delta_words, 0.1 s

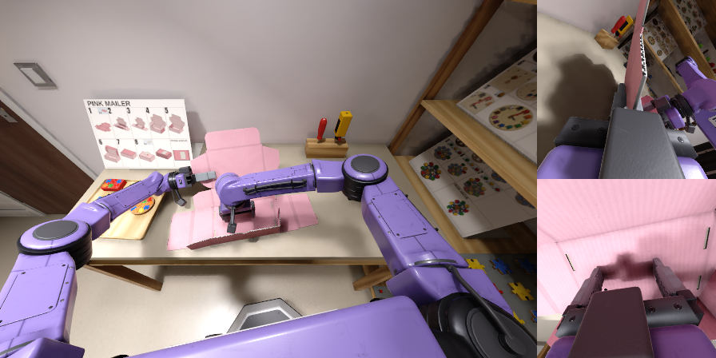R -110 606 328, -3 99 14, 98 0 19, 90. L -218 525 464, 98 -1 22, 17 -61 -77, 7. Base. Camera 623, 0 77 64, 100 0 0

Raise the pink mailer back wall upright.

R down 3 tipaway 0 open 1 L right 2 up 8 near 8 tipaway 5 tipleft 1 close 6 B500500500
